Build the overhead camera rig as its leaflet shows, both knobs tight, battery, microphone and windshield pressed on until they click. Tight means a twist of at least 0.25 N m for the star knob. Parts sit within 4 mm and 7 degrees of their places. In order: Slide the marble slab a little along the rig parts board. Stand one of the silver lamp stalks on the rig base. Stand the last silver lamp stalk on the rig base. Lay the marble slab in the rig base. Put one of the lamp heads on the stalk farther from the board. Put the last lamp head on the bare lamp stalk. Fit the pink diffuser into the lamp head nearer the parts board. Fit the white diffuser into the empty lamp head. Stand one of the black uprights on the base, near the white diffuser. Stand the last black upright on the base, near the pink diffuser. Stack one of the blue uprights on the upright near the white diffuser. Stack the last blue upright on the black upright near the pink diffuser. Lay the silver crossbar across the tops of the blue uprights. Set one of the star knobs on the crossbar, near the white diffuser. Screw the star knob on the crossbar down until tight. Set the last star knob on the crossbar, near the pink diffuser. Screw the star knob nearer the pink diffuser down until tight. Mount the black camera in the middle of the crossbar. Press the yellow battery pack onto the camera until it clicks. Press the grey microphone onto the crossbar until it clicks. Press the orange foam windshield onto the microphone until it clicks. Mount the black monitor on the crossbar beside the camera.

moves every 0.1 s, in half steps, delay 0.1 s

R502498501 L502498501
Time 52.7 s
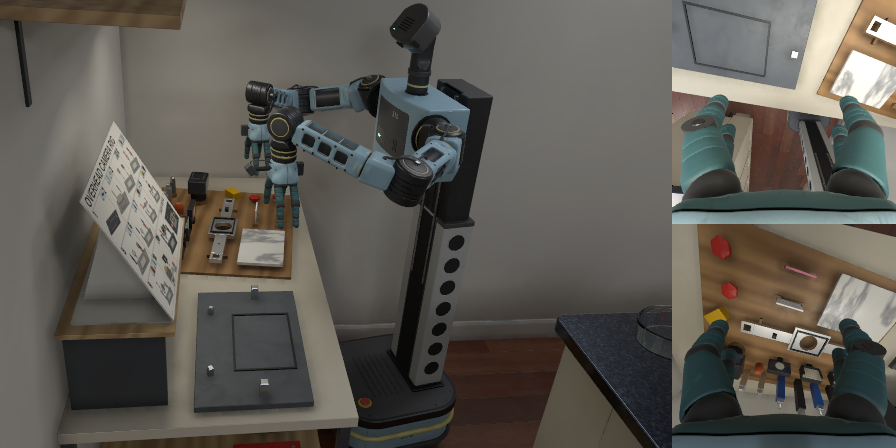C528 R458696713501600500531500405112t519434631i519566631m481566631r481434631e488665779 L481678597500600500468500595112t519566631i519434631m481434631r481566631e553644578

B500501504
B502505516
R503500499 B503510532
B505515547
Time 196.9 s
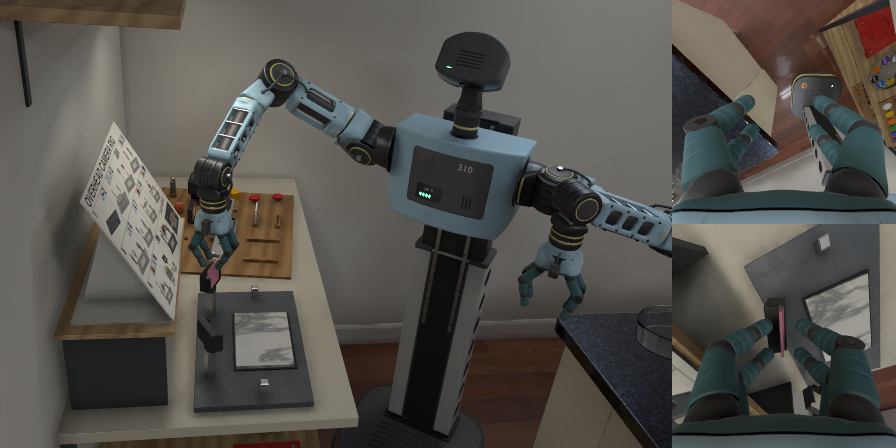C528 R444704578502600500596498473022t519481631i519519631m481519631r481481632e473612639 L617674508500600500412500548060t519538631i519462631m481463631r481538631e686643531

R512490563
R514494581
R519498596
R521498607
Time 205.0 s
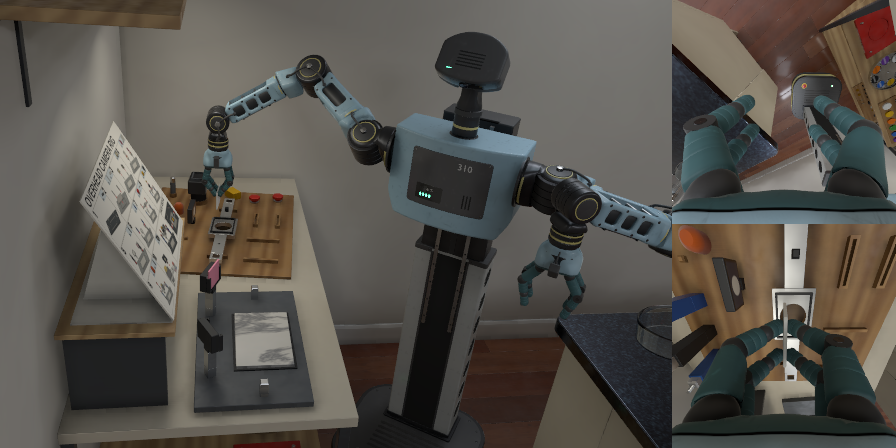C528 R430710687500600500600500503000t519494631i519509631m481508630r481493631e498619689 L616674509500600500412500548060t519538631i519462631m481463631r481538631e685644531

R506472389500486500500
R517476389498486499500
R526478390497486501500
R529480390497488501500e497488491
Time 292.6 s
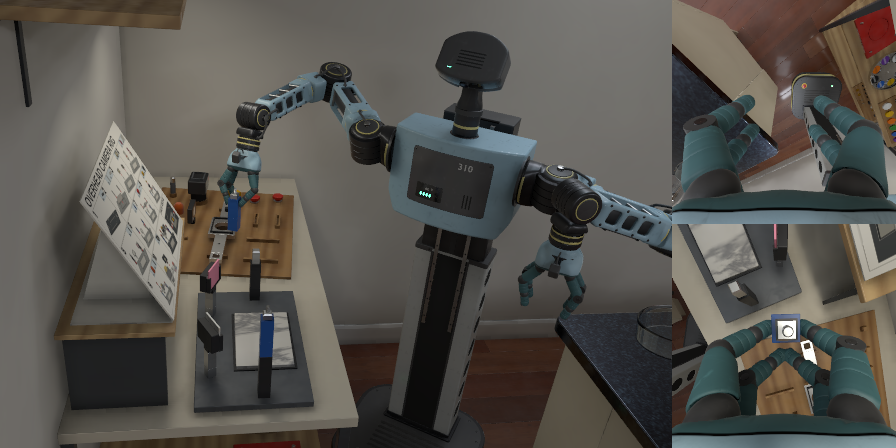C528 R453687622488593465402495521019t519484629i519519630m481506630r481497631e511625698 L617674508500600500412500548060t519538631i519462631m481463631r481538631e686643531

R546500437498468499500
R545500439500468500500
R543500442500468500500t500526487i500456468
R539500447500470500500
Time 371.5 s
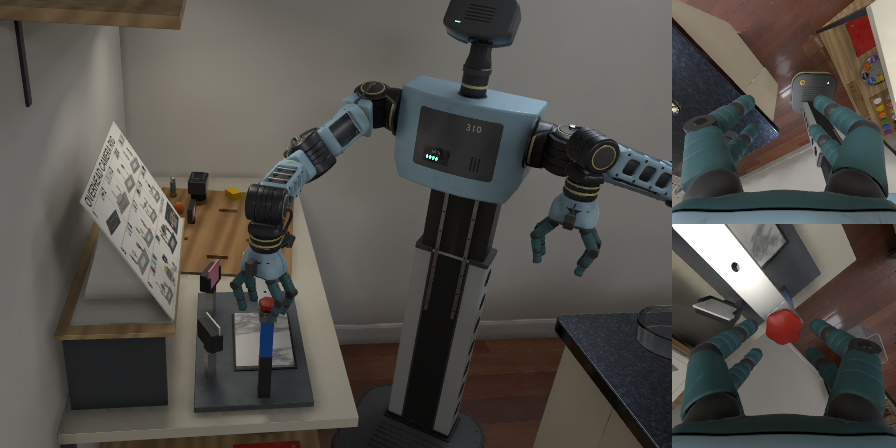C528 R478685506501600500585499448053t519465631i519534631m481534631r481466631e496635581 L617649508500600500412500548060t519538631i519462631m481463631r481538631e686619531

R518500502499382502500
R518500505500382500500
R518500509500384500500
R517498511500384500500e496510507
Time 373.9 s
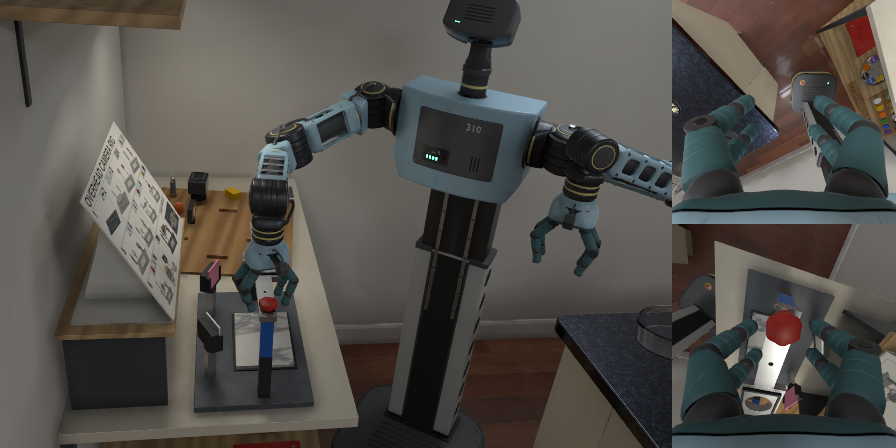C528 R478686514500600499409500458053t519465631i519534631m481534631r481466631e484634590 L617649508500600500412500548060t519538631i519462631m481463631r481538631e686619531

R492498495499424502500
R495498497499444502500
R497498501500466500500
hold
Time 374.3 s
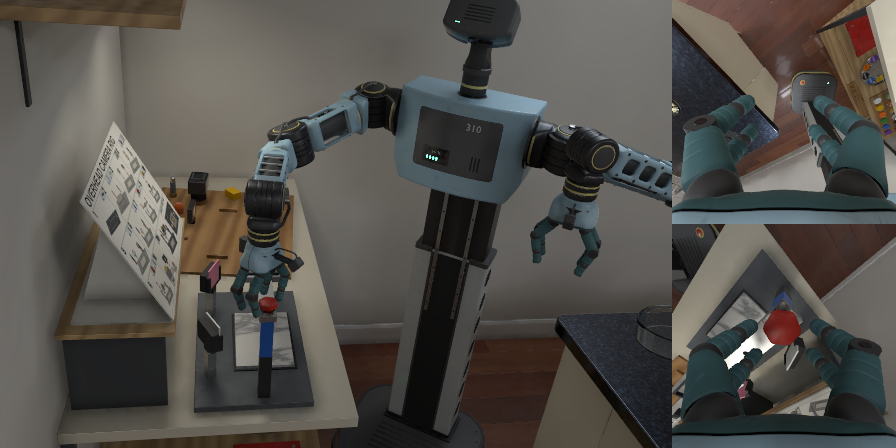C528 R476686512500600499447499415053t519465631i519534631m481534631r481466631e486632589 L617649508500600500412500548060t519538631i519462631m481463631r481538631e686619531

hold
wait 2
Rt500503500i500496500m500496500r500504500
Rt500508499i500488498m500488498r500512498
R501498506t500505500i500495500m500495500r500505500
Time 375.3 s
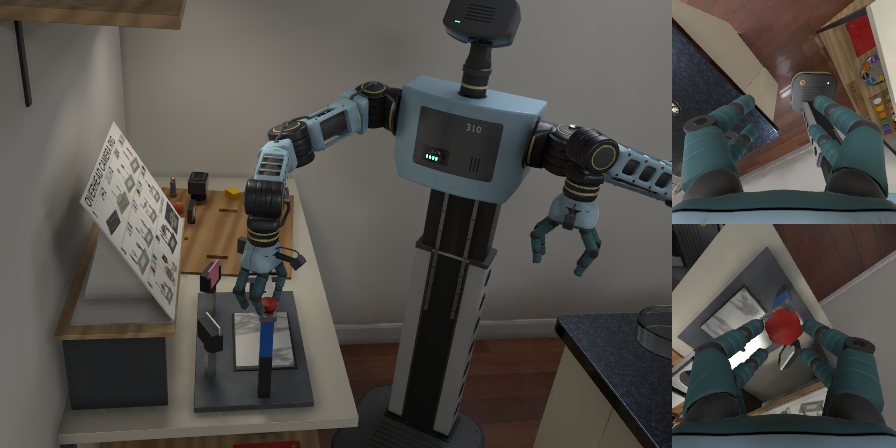C528 R476686512500600499453500412038t519473631i519527631m481526631r481474631e486632589 L617649508500600500412500548060t519538631i519462631m481463631r481538631e686619531

Rt500505500i500500501m500495500r500505500
Rt500501500m500495500r500505500
Rm500495500r500505500
Ri500499500m500495500r500505500
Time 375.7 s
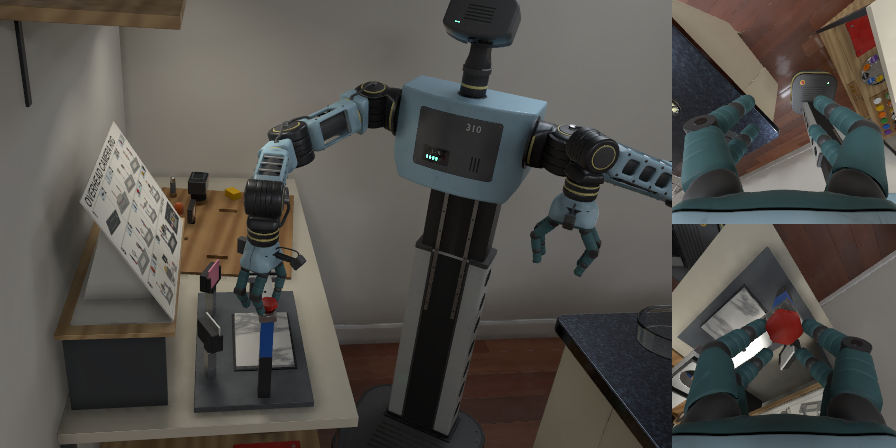C528 R476685512500600500453500412035t519476631i519526632m481520631r481480631e486632589 L617649508500600500412500548060t519538631i519462631m481463631r481538631e686619531

Ri500499499m500495500r500505500
Rm500495500r500505500
Rm500495500r500505500
Rm500495500r500505500
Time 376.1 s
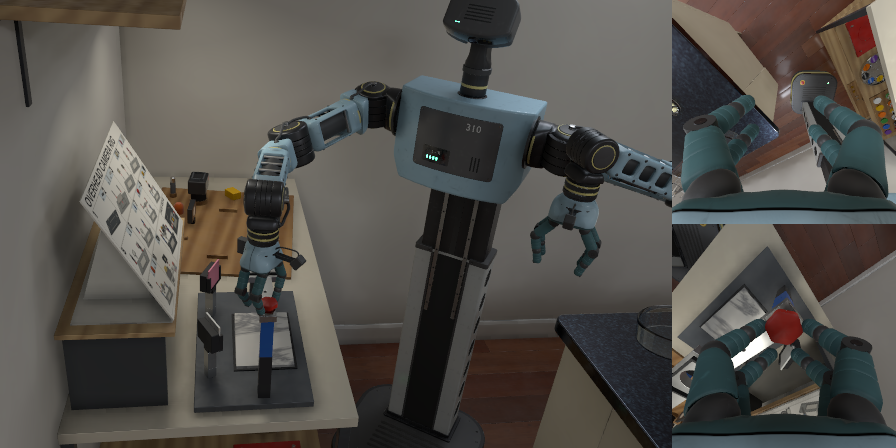C528 R476686512500600500453500412035t519475631i519526631m481515631r481485631e486632589 L617649508500600500412500548060t519538631i519462631m481463631r481538631e686619531

Rm500495500r500505500
Rm500495500r500505500
Rm500495500r500505500
Rm500495500r500505500
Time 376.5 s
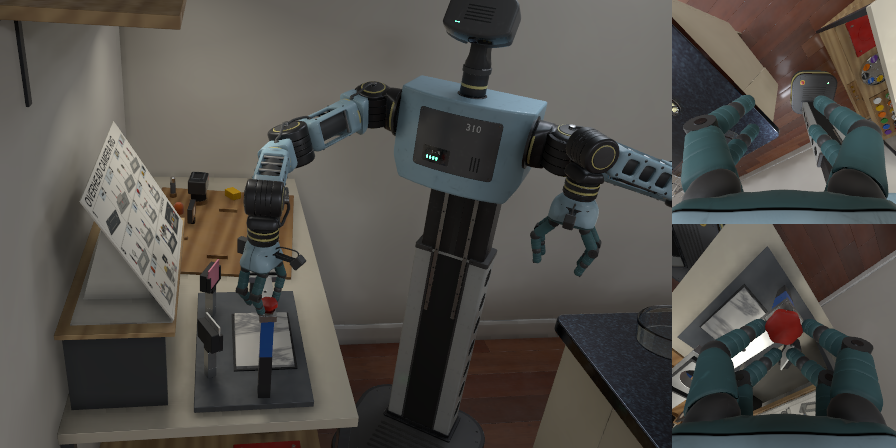C528 R476686512500600500453500412035t519475631i519526631m481509631r481491631e486632589 L617649508500600500412500548060t519538631i519462631m481463631r481538631e686619531

Rt500506498i500491498m500493496r500507496
Rt500514496i500480494m500483491r500517491
Rt500520492i500471488m500475483r500525483
R501498503498506499500t500520493i500471488
R501498506498518499500i500471488m500475484r500525484
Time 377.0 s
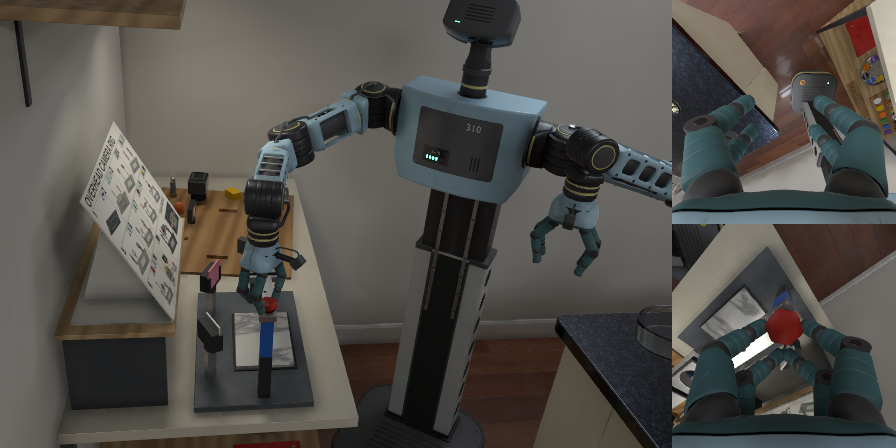C528 R476686512500600500453500412031t519477630i519524631m481505630r481495630e486632589 L617649508500600500412500548060t519538631i519462631m481463631r481538631e686619531

R503498507500532500500
R503498509500542500500
R506498509500548500500
R506498509500550500500
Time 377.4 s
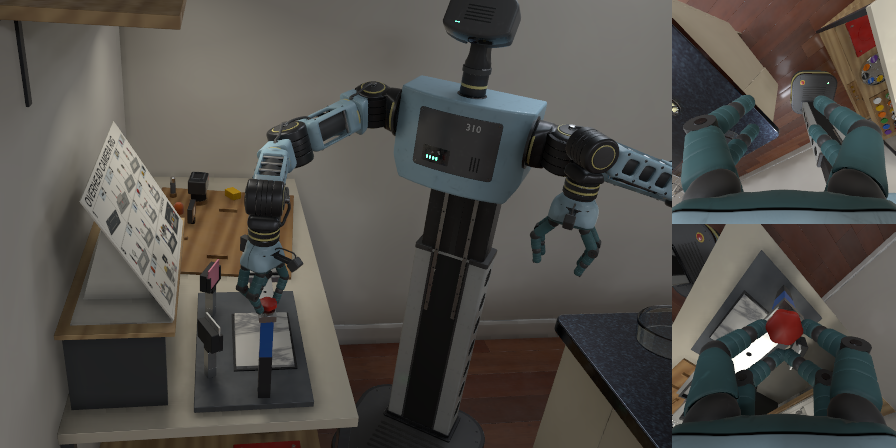C528 R476686513500600499437500422030t519477630i519524631m481505630r481495630e485632589 L617649508500600500412500548060t519538631i519462631m481463631r481538631e686619531

R508498510500550500500
R508498510500550500500
R507498507498550499500e502512501
R507498507498550499500
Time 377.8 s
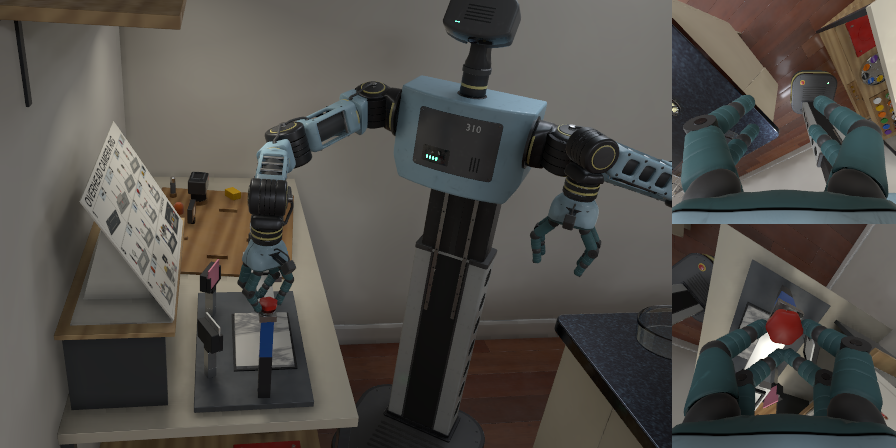C528 R477686514500600499417499444030t519477630i519524631m481505630r481495630e484633591 L617649508500600500412500548060t519538631i519462631m481463631r481538631e686619531

R507498507500550500500
R507498507500550500500
R508498505501550498500
R508498505500550500500
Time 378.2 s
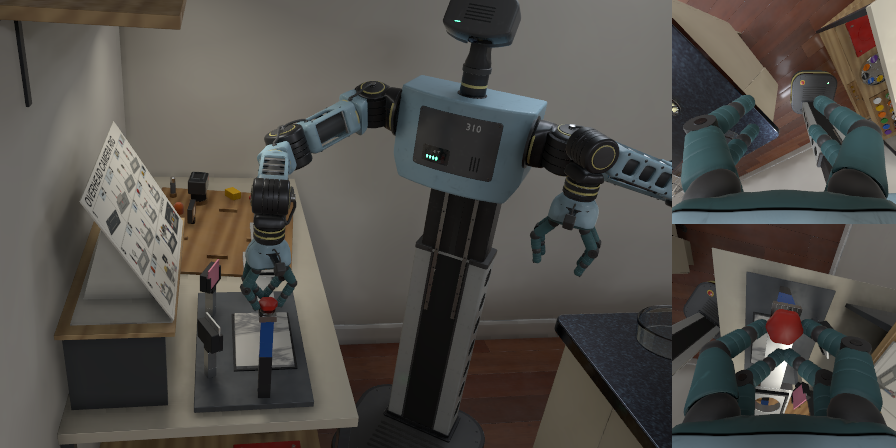C528 R479686514500600499405499470030t519477630i519524631m481505630r481495630e484635591 L617649508500600500412500548060t519538631i519462631m481463631r481538631e686619531

R507498504500550500500
R508498503500550500500
R508498503498550499500
R508498503498550499500
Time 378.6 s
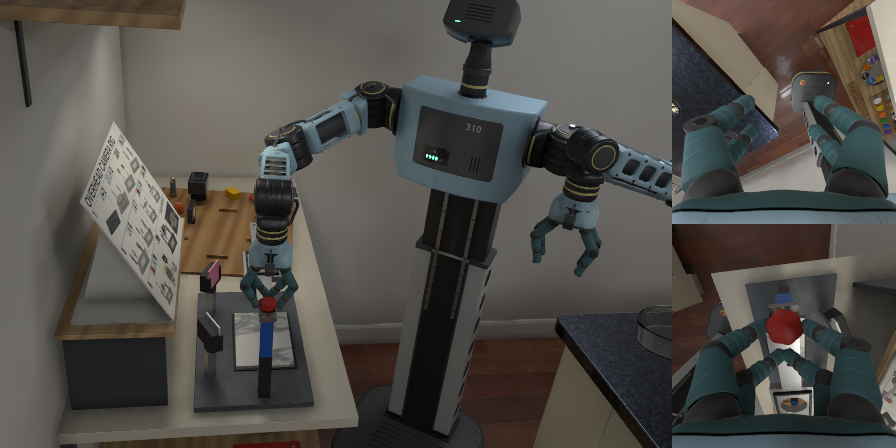C528 R480686515500600500400500495030t519477630i519524631m481505630r481495630e484636591 L617649508500600500412500548060t519538631i519462631m481463631r481538631e686619531

R508498503498550499500
R508498503500550500500
R509498501500550500500
R509498501500550500500
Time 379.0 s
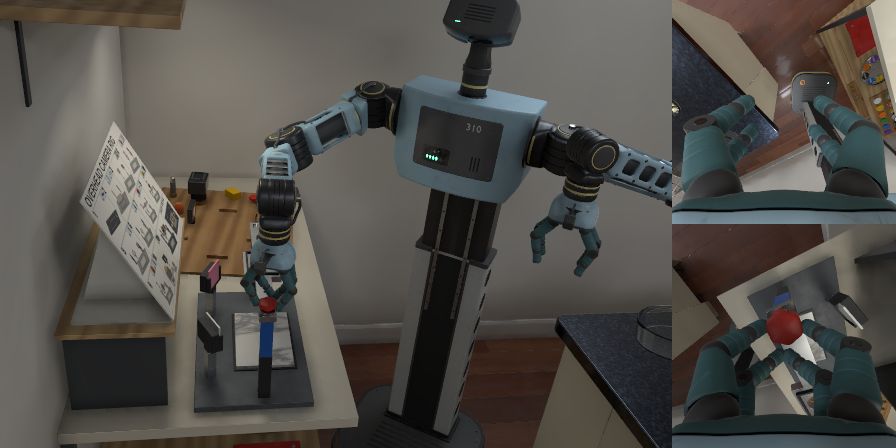C528 R481686514500600499404500528030t519477630i519524631m481505630r481495630e484637592 L617649508500600500412500548060t519538631i519462631m481463631r481538631e686619531

R507498500500550500500
R507498500500550500500
R507498500500550500500
R506498499498550499500
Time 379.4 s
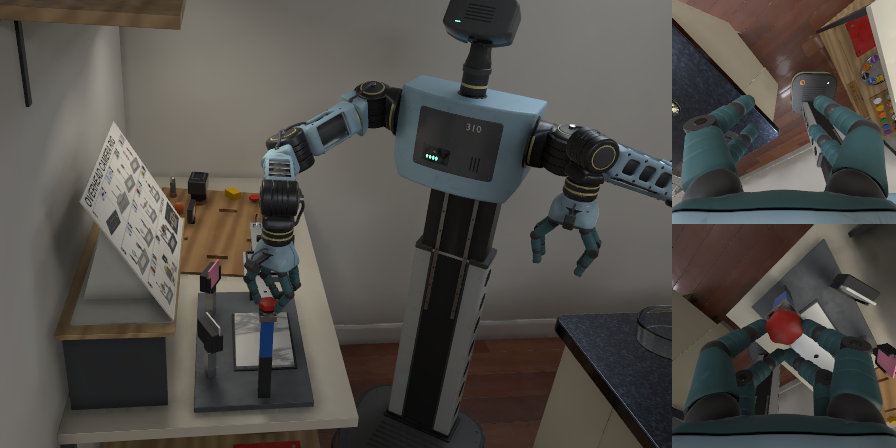C528 R483686514499600500416500555030t519477630i519524631m481505630r481495630e485637591 L617649508500600500412500548060t519538631i519462631m481463631r481538631e686619531

R506498499498550499500
R506498499498550499500
R506498499500550500500
R505498496500550500500
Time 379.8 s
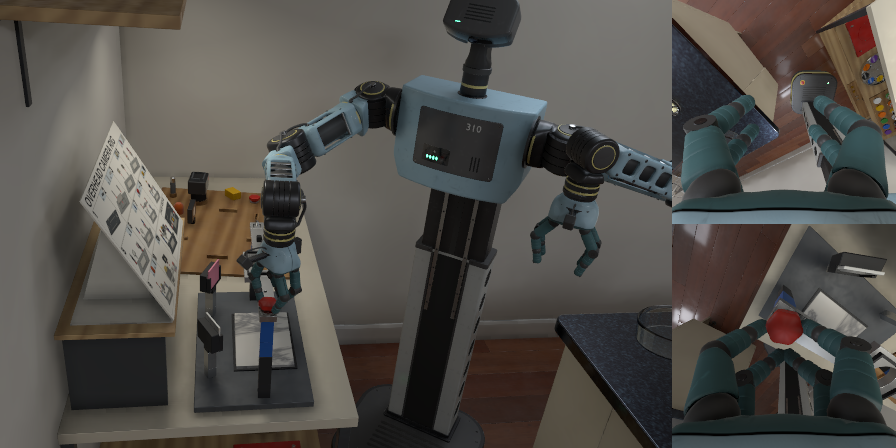C528 R484686513500600499436500577030t519477630i519524631m481505630r481495630e486638590 L617649508500600500412500548060t519538631i519462631m481463631r481538631e686619531

R505498496500550500500
R505498496500550500500e515506488
R502498497500550500500
R502498497500550500500
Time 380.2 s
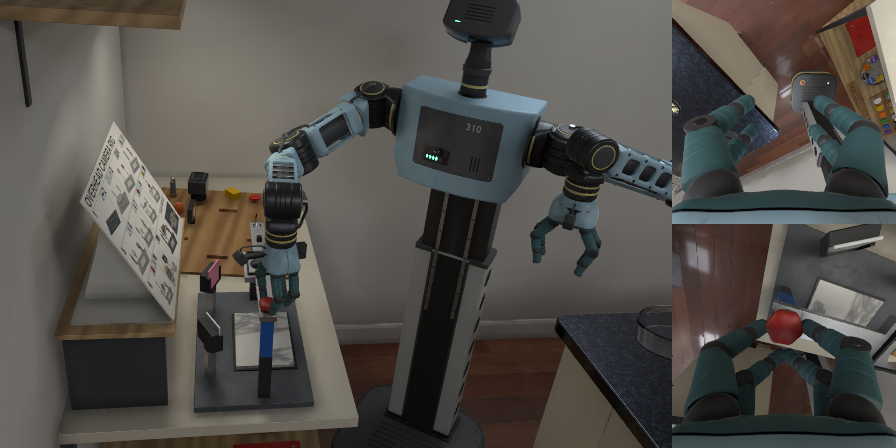C528 R484686512500600500461500592030t519477630i519524631m481505630r481495630e488638589 L617649508500600500412500548060t519538631i519462631m481463631r481538631e686619531

R502498497500550500500
R502498497500550500500
R501498496500550500500
R501498496500550500500
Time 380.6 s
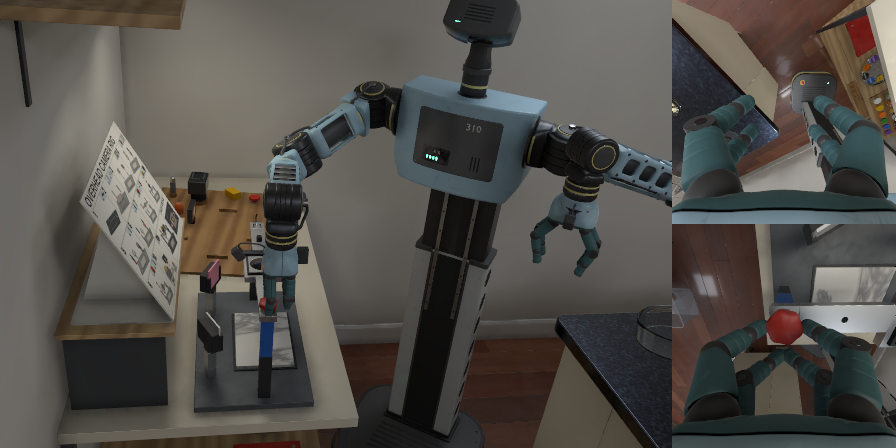C528 R485686511500600500490500599030t519477630i519524631m481505630r481495630e489638587 L617649508500600500412500548060t519538631i519462631m481463631r481538631e686619531

R501496496498550499500
R499496497497550501500
R499498497499550502500
R498498496500550500500
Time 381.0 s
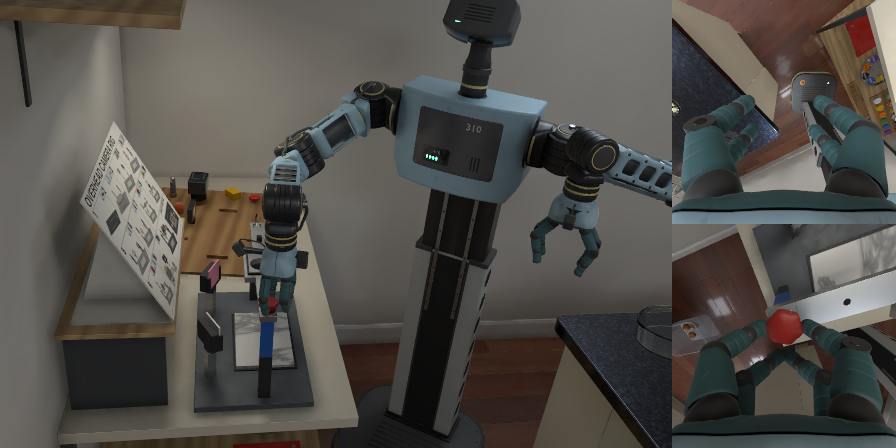C528 R485686509500600500519500598030t519477630i519524631m481505630r481495630e491638586 L617649508500600500412500548060t519538631i519462631m481463631r481538631e686619531

R498498496500550500500
R498498496500550500500i500470487
R497498498500550500500
R497498498500550500500
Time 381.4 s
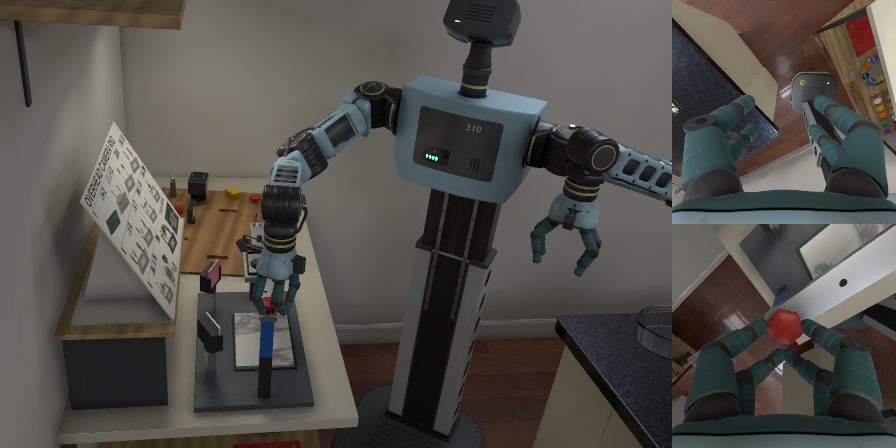C528 R484686508500600500547500588030t519477630i519524631m481505630r481495630e492638584 L617649508500600500412500548060t519538631i519462631m481463631r481538631e686619531

R497498498500548500500
R497498498500550500500
R494498498500550500500
R494498498499550502500
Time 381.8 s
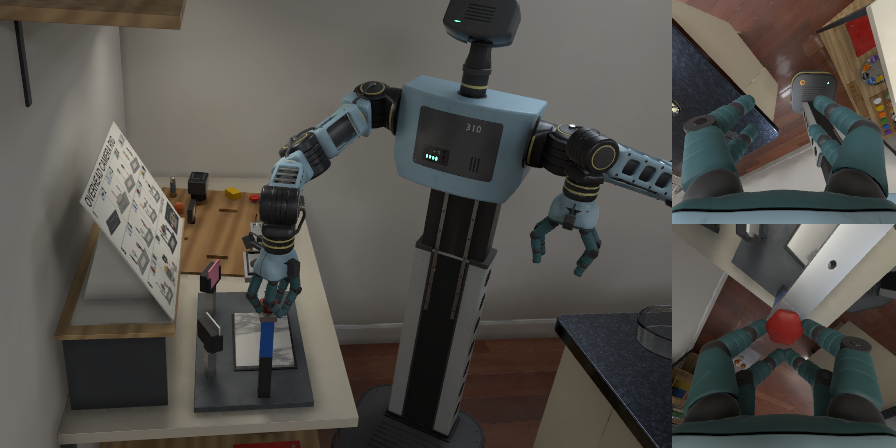C528 R484686507500600500568499574030t519477630i519524631m481505630r481495630e494637583 L617649508500600500412500548060t519538631i519462631m481463631r481538631e686619531

R494496498499550502500
R494496501500550500500
R493498500500550500500
R493498500500550500500
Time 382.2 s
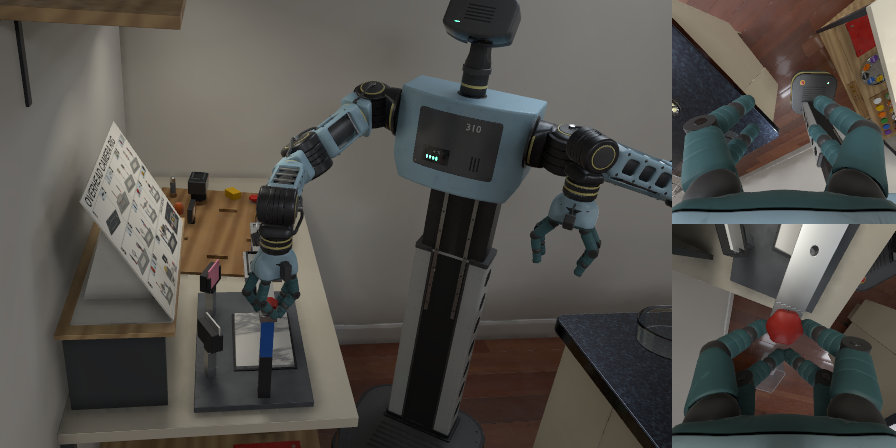C528 R482686506500600500588500547030t519477630i519524631m481505630r481495630e495636582 L617649508500600500412500548060t519538631i519462631m481463631r481538631e686619531

R493496500500550500500
R493496503500550500500
R493498503500550500500
R493498503500550500500
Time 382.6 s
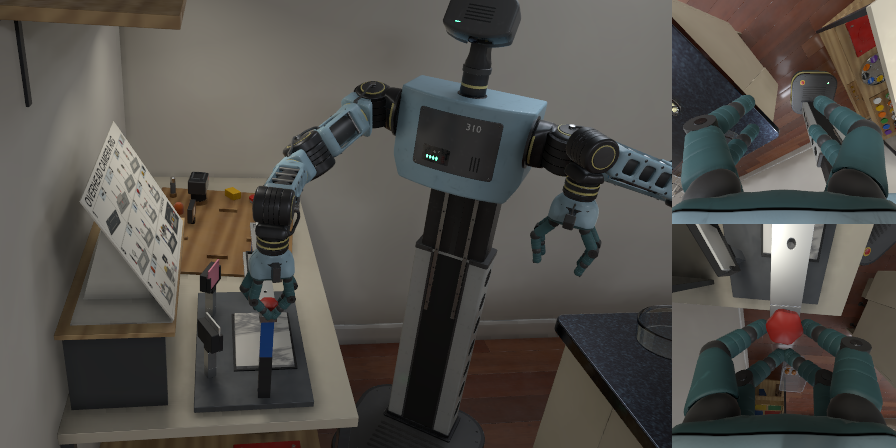C528 R481686505501600500598499520030t519477630i519524631m481505630r481495630e496635581 L617649508500600500412500548060t519538631i519462631m481463631r481538631e686619531

R493496503500550500500
R492496505500550500500
R494498506500550500500
R494498506500550500500
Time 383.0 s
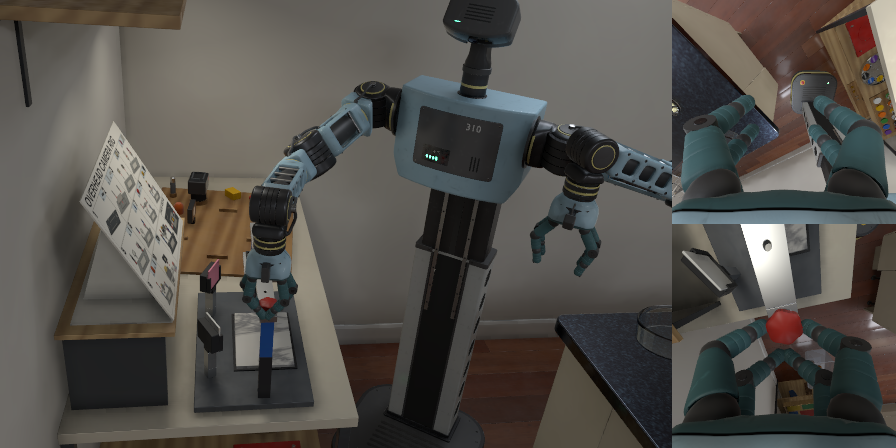C528 R480686505501600500600499490030t519477630i519524631m481505630r481495630e496635580 L617649508500600500412500548060t519538631i519462631m481463631r481538631e686619531

R493498507500550500500e508504495
R493498507500550500500
R495498508500550500500
R495496508500550500500
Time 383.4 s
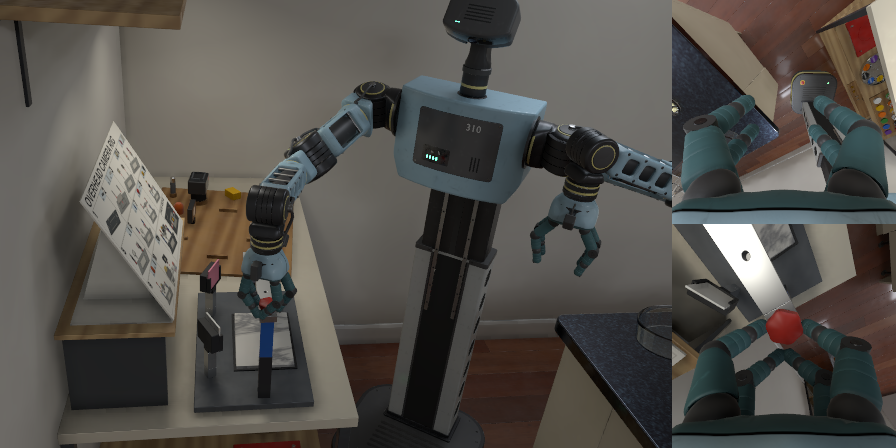C528 R478686506501600500592499462030t519477630i519524631m481505630r481495630e497635580 L617649508500600500412500548060t519538631i519462631m481463631r481538631e686619531

R495496508500550500500
R495496508500550500500
R495496508500550500500
R495496511500550500500
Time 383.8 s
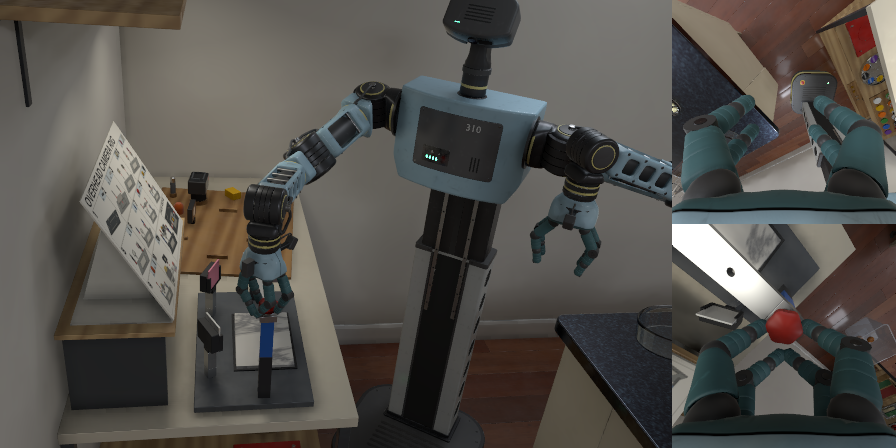C528 R477686506501600500577499437030t519477630i519524631m481505630r481495630e496636581 L617649508500600500412500548060t519538631i519462631m481463631r481538631e686619531

R496496509500548500500
R496498509500544500500
R497496508500532500500
R500496507500520500500
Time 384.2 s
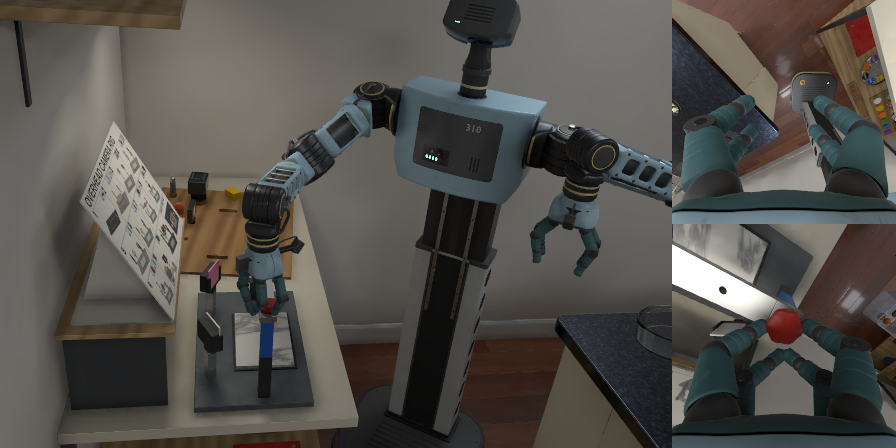C528 R476686507500600500557499418030t519477630i519524631m481505630r481495630e496637582 L617649508500600500412500548060t519538631i519462631m481463631r481538631e686619531

hold
Rt500518494i500470486
hold
hold
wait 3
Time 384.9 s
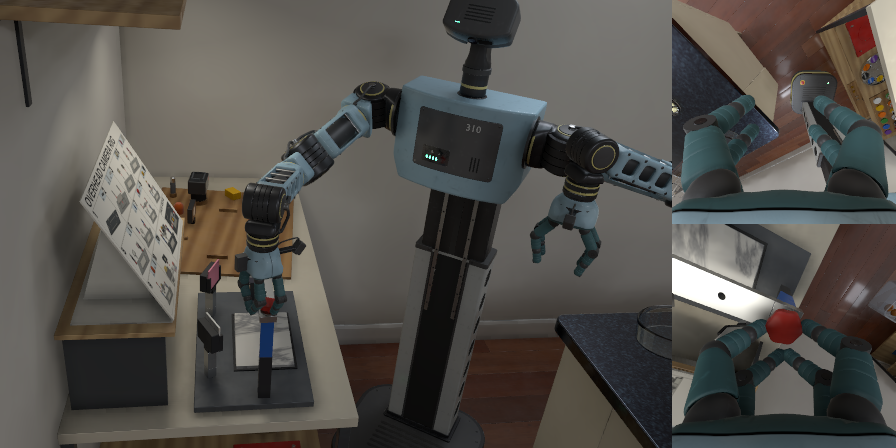C528 R476686507500600500552500415030t519477630i519524631m481505630r481495630e495637582 L617649508500600500412500548060t519538631i519462631m481463631r481538631e686619531

R502494504
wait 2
Rt500509498i500484495m500487493r500513493
Rt500501500i500501500m500499500r500499500
Rt500498500i500502500m500502500r500498500
Rt500496500i500504500m500504500r500496500
Rt500490500i500510500m500516500r500485500
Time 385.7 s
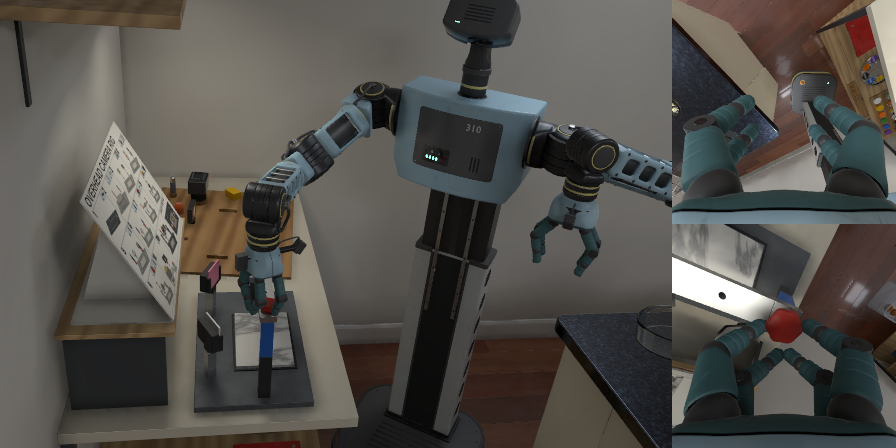C528 R476685507500600500552500415035t519475631i519526631m481507630r481492630e495637582 L617649508500600500412500548060t519538631i519462631m481463631r481538631e686619531

Rt500484500i500513500m500525501r500475501
Rt500489500i500508500m500523501r500477501
R499500504t500498500i500501500m500516500
Rt500504500i500498500
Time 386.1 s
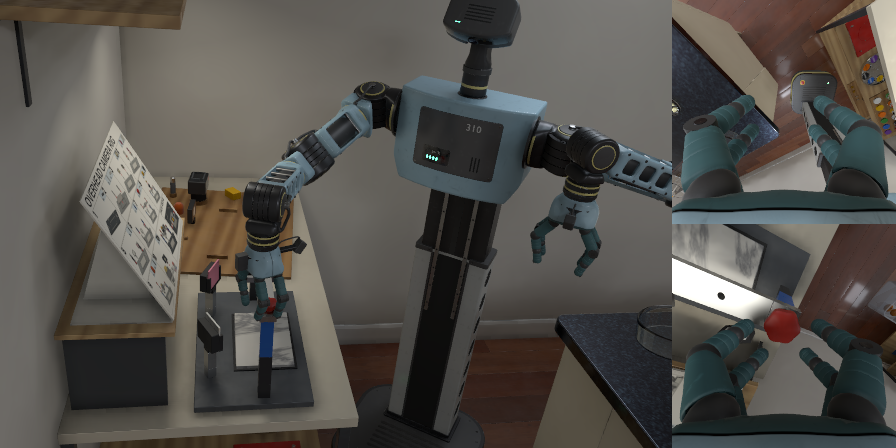C528 R476685507500600500552500415059t519461631i519536631m481529631r481471631e495637582 L617649508500600500412500548060t519538631i519462631m481463631r481538631e686619531

hold
Rr500498500
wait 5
R499500504
hold
hold
hold
R501500503500486500500
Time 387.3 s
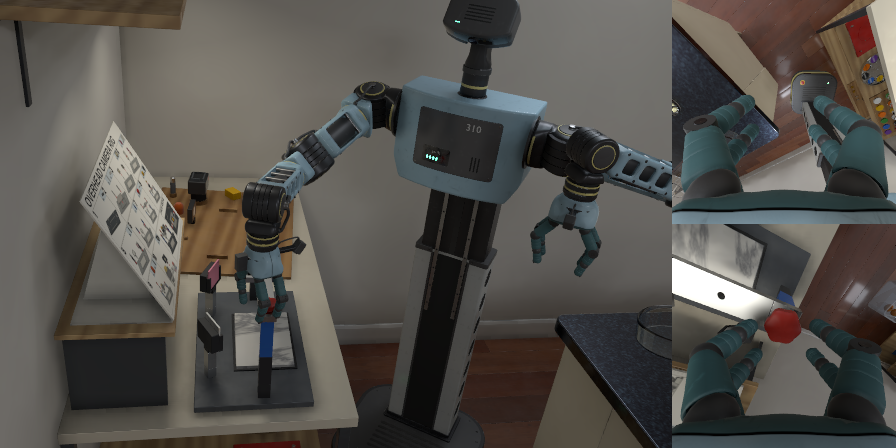C528 R476685507500600500552500415053t519465631i519534631m481534631r481466631e495637582 L617649508500600500412500548060t519538631i519462631m481463631r481538631e686619531

R503500502500470500500
R506500499500446500500
R508498498500428500500
R512498496498408499500
